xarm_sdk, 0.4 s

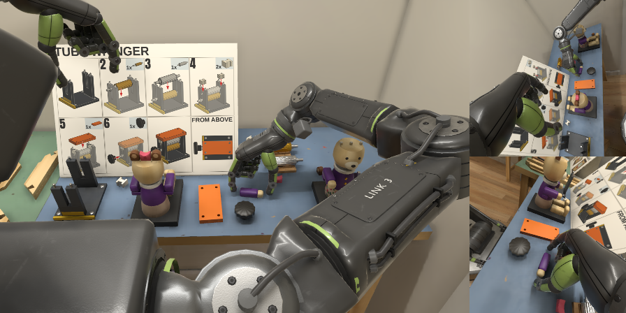R 436 -263 22, -28 5 -96, 16 99 1, 42, tips 15 8 125, 15 86 125, 6 44 75, -10 40 66, -22 39 60. L 390 1 320, 0 0 -100, -57 82 0, 43, tips 15 -7 124, 15 -86 125, 6 -43 74, -10 -41 65, -21 -39 60. Camera -109 -205 546, 78 -3 -62, -4 -100 0
right.set_servo_cartesian([435.7, -262.7, 22.4, 179.7, -16.2, 171.1])
right.set_gripper_position(373)
right.move_thumb(15.3, 7.9, 124.6)
right.move_index(15.4, 86.4, 125.4)
right.move_middle(6.2, 43.5, 74.7)
right.move_ring(-10.1, 40.2, 66.4)
right.move_little(-21.7, 38.8, 60.0)
left.set_servo_cartesian([389.7, 1.4, 320.5, -179.8, 0.0, -145.1])
left.set_gripper_position(378)
left.move_thumb(15.0, -7.2, 124.3)
left.move_index(15.0, -86.4, 125.4)
left.move_middle(6.2, -43.3, 74.2)
left.move_ring(-9.7, -40.7, 65.4)
left.move_little(-21.4, -38.8, 59.6)

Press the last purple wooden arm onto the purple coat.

right.set_servo_cartesian([435.7, -263.1, 17.8, 179.7, -16.2, 171.1])
right.set_gripper_position(337)
right.move_thumb(15.3, 10.9, 124.6)
right.move_index(15.4, 82.4, 125.4)
right.move_middle(6.2, 43.5, 73.7)
right.move_ring(-10.2, 39.9, 65.9)
right.move_little(-20.7, 38.8, 59.0)
left.set_servo_cartesian([389.7, 1.4, 320.6, -179.8, 0.0, -145.2])
left.set_gripper_position(380)
left.move_thumb(15.0, -6.6, 124.3)
left.move_index(15.0, -87.0, 125.4)
left.move_middle(6.2, -43.6, 73.9)
left.move_ring(-9.8, -40.7, 65.5)
left.move_little(-21.0, -39.3, 59.2)
